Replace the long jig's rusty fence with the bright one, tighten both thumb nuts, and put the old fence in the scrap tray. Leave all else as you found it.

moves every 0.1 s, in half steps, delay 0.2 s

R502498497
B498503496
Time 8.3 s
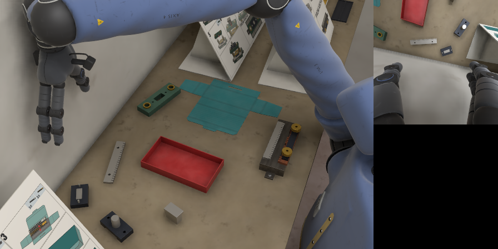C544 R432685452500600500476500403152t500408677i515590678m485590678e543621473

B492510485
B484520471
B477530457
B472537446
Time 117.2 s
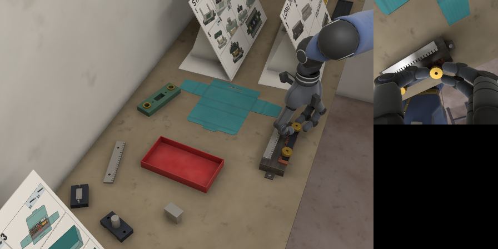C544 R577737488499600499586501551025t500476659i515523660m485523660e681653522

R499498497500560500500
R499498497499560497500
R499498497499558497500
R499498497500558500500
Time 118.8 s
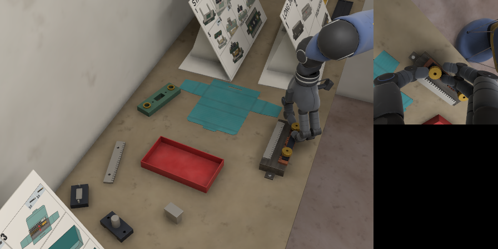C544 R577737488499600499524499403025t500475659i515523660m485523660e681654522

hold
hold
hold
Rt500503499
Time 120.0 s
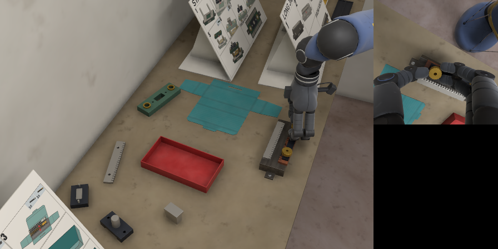C544 R577737488500600499503499400021t500474659i515518660m485518660e681653522

Rt500502500i500499500m500499499
Rt500504499i500499499m500499498
Rt500505498i500498498m500498498
hold
Rt500505499i500497499m500496499
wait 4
R499498497500492500500
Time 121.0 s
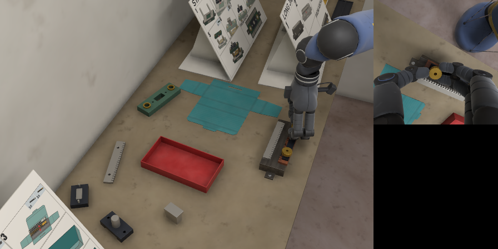C544 R577737488499600499503499400017t500476659i515516660m485515660e681653522

R499498497500480500500t500505498i500496498
R499498497502472501500
R499498497502472501500
R499498497500470500500
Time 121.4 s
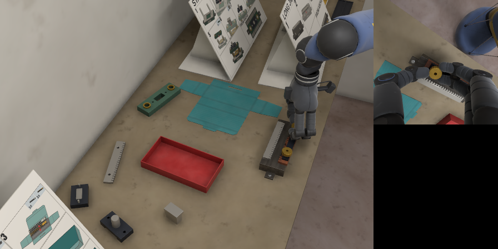C544 R577737488499600499513499401016t500476659i515516660m485515660e681653522

R499498497500470500500
R499496497500470500500m500496498
R499496497500470500500t500506498i500495498
R499498497500470500500
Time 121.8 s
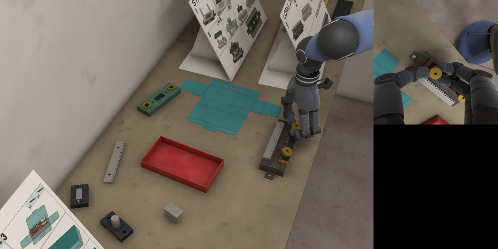C544 R577737488499600499535499407016t500476659i515516660m485515660e681653522

R499498497502470501500
R499496497502470501500
R501496498500470500500
R499498497500470500500
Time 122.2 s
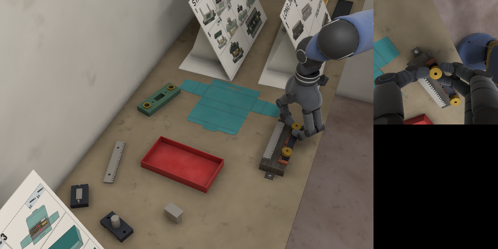C544 R577737488499600499556500417016t500477659i515516660m485515660e681653522

R500498496500470500500
R501498498500470500500
R499498497500470500500
R499498497502470501500
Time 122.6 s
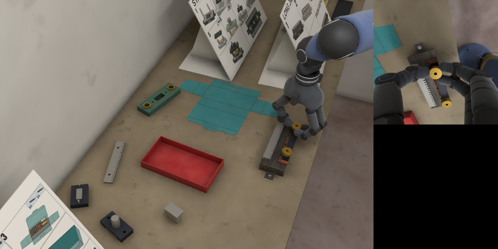C544 R577737488499600499574500433016t500477659i515516660m485515660e681653522

R499498497502470501500
R499498497500478500500
R499498497500490500500
hold
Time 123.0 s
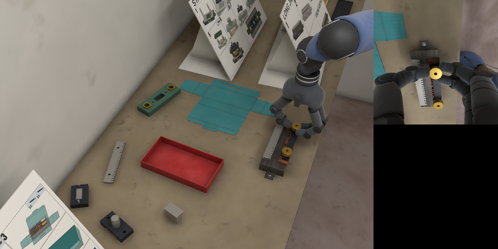C544 R577737488499600499587500451016t500477659i515516660m485515660e681654522

hold
R499498497500484500500
R499498497500454500500
R501498498502434501500
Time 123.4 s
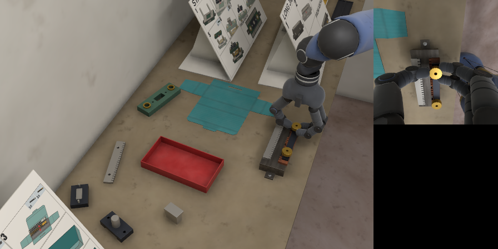C544 R577737488499600499589500455016t500477659i515516660m485515660e681654522

R501496498502428501500
R499496497500428500500
R499498497500428500500
R499498497502428501500
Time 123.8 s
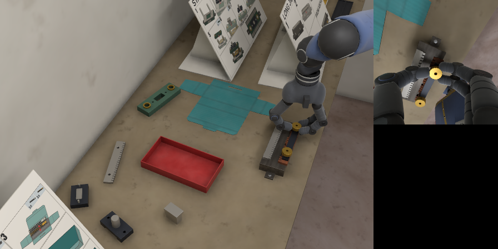C544 R577737489499600499600501503016t500477659i515516660m485515660e681653522

R499496497502428501500
R499498497502428501500
R499498497500428500500
R501496498500428500500
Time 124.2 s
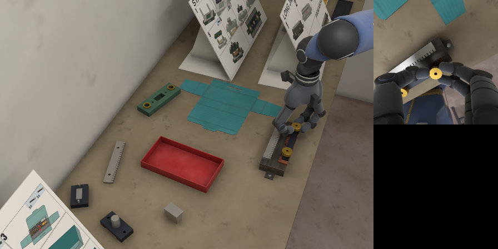C544 R577737489499600499583501555016t500477659i515516660m485515660e681653522

R499496497502428501500
R499498497502428501500
R499498497500428500500
R501498498500428500500
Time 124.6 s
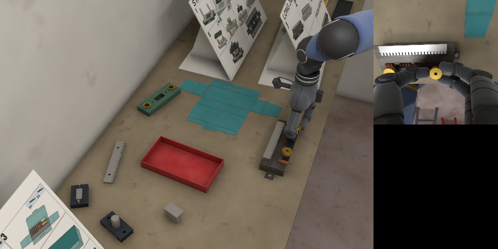C544 R577737489499600499541501591016t500477659i515516660m485515660e681653522

R501496498500446500500
R499496497500476500500
R499498497
hold
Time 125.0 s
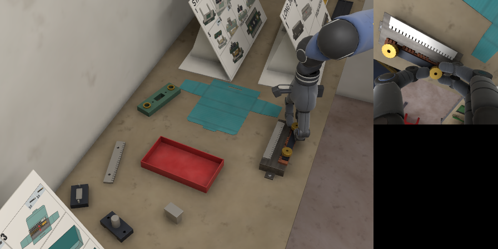C544 R577737489500600499497501600016t500477659i515516660m485515660e681653522

hold
R499498497500500500500
R499496497
Re509494494
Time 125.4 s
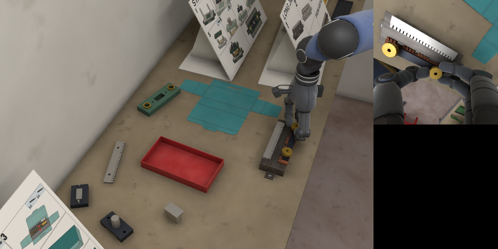C544 R577737489500600499497501600016t500477659i515516660m485515660e681653522

hold
R501494498e507492493
R499498497e502504504
hold
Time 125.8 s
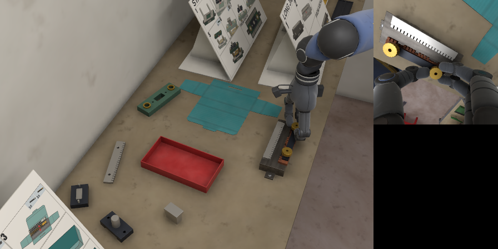C544 R577737489500600499497501600016t500477659i515516660m485515660e682652521

hold
hold
hold
hold
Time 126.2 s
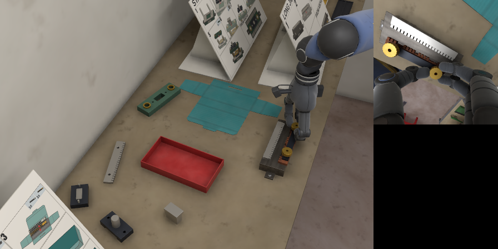C544 R576737489500600499497501600016t500477659i515516660m485515660e682652521

hold
hold
hold
hold
R501498498
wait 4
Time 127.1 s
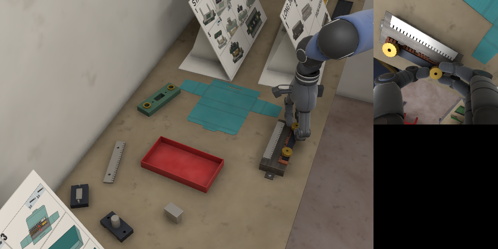C544 R577737489500600499497501600016t500477659i515516660m485515660e682652521

hold
R499498497
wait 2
Rt500503498i500497498m500497498
Rt500501500i500499500m500499500
Rt500499500i500501500m500501500
Rt500498500i500502500m500503500
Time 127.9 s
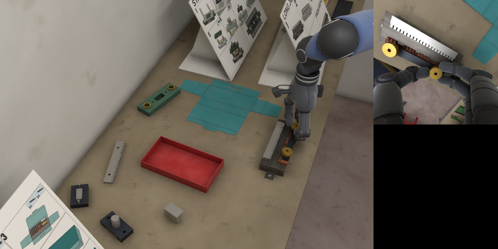C544 R577737489500600499497501600016t500477659i515516660m485515660e682652521

Rt500497500i500504500m500504500
Rt500496500i500504500m500504500
Ri500504500m500503500
Rt500501500i500504500m500504500
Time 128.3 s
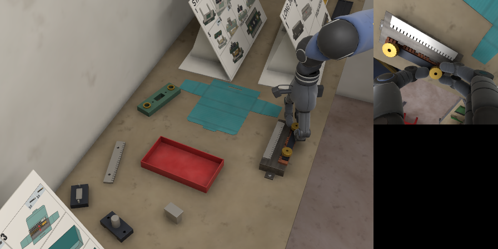C544 R576737489500600499497501600021t500474659i515518661m485518660e682652521

hold
Rt500503500
Rt500502499
Ri500500499
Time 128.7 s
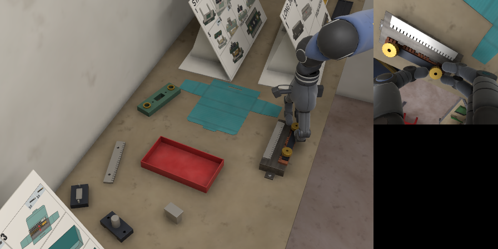C544 R576737489500600499497501600026t500473659i515523661m485522660e682652521

hold
hold
R499498497500506500500
R499498497500528500500
R501498498500550500500
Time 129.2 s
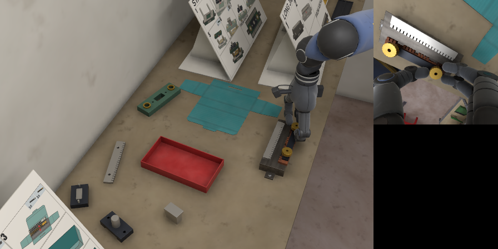C544 R576737489500600499497501600025t500475659i515523660m485523661e682652521

R501496498500560500500
R499496497500560500500
R498498496500560500500
R499498497498560499500
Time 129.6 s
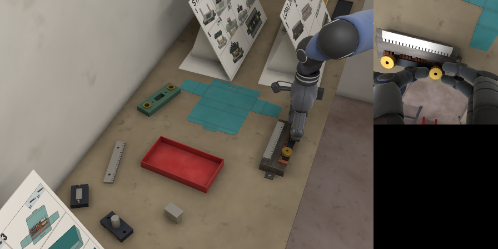C544 R577737489499600499529501596025t500475658i515523660m485523661e681653522

R501498498498560499500
R501498498501558498500
R499498497501558498500
R499496494500560500500
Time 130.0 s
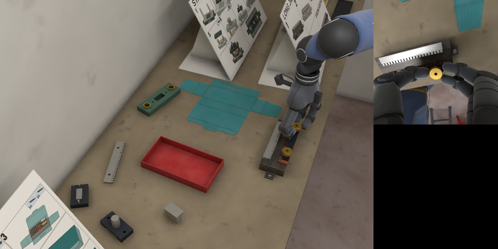C544 R577737489499600498569502572025t500475658i515523660m485523661e681654523

R499496497500560500500
R501498498500560500500
R499498497500560500500
R502498497500560500500
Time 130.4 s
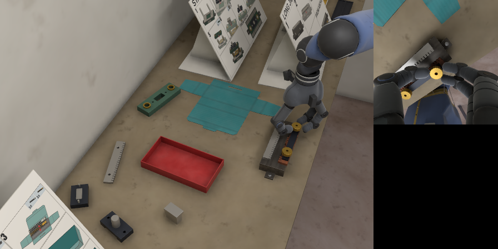C544 R577737489499600499594501534025t500475658i515523660m485523661e681654522

R502498497498560499500
R499498497498558499500
R498498499501558498500
R499498497501560498500
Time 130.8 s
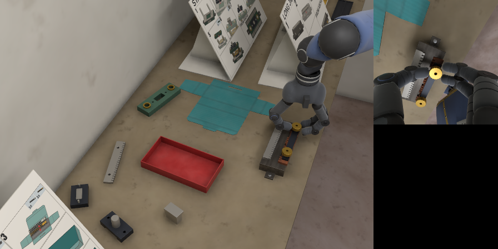C544 R577737488499600498599501488025t500475658i515523660m485523661e682654523

R500496496500560500500
R501496498500560500500
R501498498500560500500
R499498497500560500500
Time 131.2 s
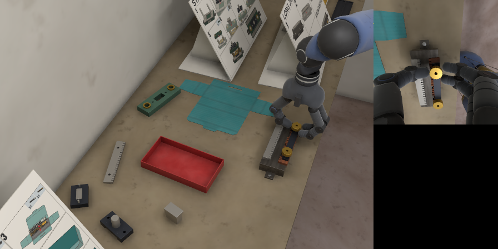C544 R577737488499600499584500445025t500475658i515523660m485523661e681654523

R499498497498560499500
R499498497498560499500
R501498498500560500500
R502498497500558500500
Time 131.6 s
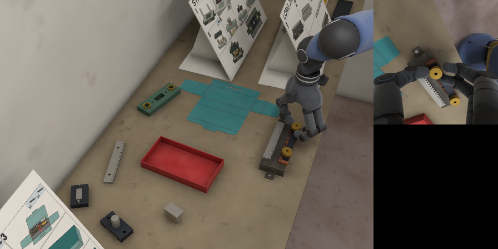C544 R577737488499600499550500413025t500475658i515523660m485523661e681654523

R500496496500552500500
R499496497501532498500
hold
Rt500501500
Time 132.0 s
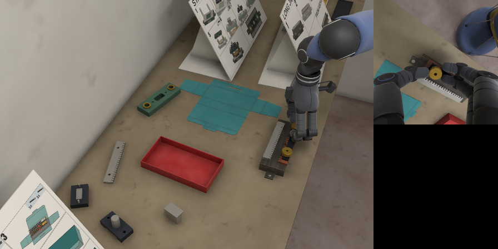C544 R577737488498600499508499400025t500475658i515523660m485523661e682654523

hold
hold
R499498497
hold
hold
Ri500495500m500494499
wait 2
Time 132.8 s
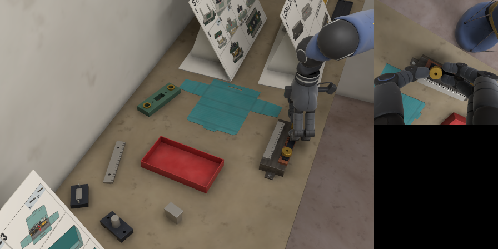C544 R577737488499600500504500400025t500475659i515523660m485523661e681653522

Ri500495500m500495500
Ri500495500m500496500
Rm500501500
Rt500502499i500500499m500500499
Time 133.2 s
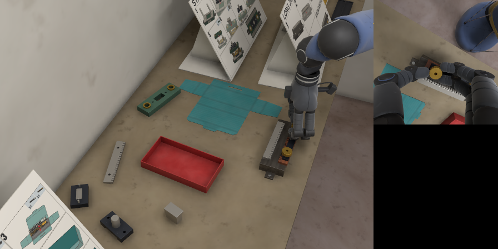C544 R577737488499600500504500400019t500475659i515518660m485517660e681653522

Rt500504499i500499499m500498499
Rt500504498
Ri500498499
Rt500504499i500497499m500497499
hold
hold
Rt500505498i500497499m500497499
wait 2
R500498496500494500500
R500498496500464500500
R501498498500434500500i500496499m500496499
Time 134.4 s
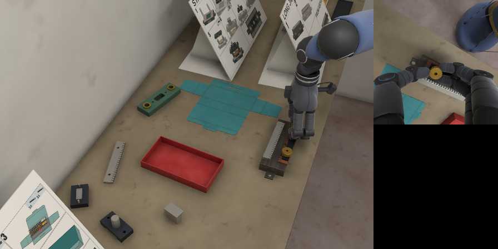C544 R577737488499600500504500400017t500477659i515517660m485516660e681653522

R501496498502424501500i500496498
R501496498501422503500t500505498
R499498497501422503500
R501498498501518498500m500497498
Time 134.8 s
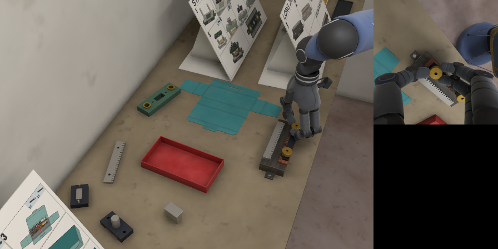C544 R577737488499600499543500410016t500477659i515517660m485515660e681653522

hold
R501498498500524500500
hold
hold
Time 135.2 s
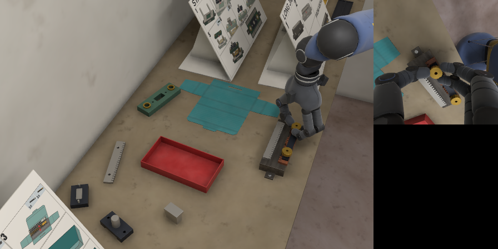C544 R576737488499600499551500414016t500477658i515517660m485514660e681653522

R499498497t500503498i500496498m500498499
Rt500501500i500499500m500499500
Rt500499500i500501500m500501500
Rt500498500i500502500m500503500
Rt500496500i500504500m500504500
Rm500504500
Ri500503500m500503500
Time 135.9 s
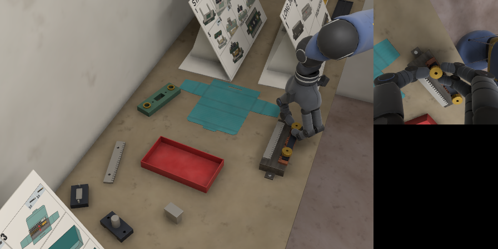C544 R576737488499600499550500413019t500476659i515519660m485516660e681653522

Rt500501500i500502500m500504500
Rm500504500
Rt500502500
hold
hold
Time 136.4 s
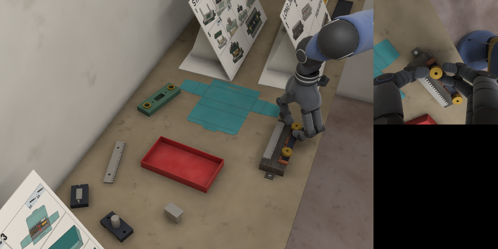C544 R576737488499600499549500413025t500474659i515522660m485521660e681653522

R501496498500506500500
R501496498500528500500
R502498497500550500500
R502498497501558498500
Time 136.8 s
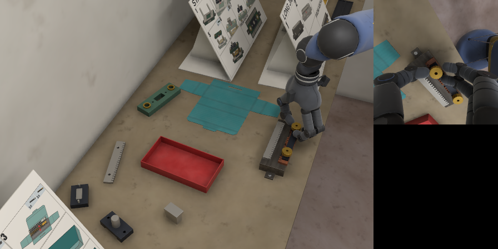C544 R577737488499600499545500411025t500475659i515523660m485523660e681653522

R499498497501560498500
R499498497500560500500
R501498498498560499500
R501498498498560499500t500501500
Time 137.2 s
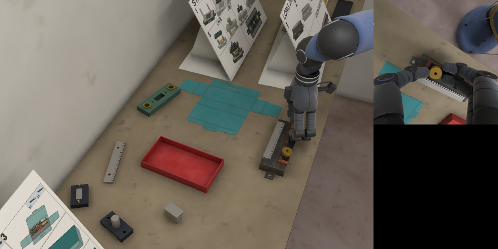C544 R576737488499600500502500400025t500475659i515523660m485523660e681653522

R499496497500560500500
R499496497500554500500
R500498496500530500500
hold
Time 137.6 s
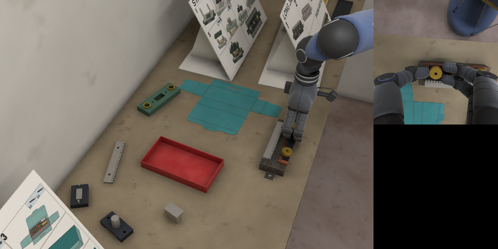C544 R577737488499600499457499410025t500475659i515523660m485523660e681653522

hold
R499498497500500500500
hold
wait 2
Ri500495500m500495500
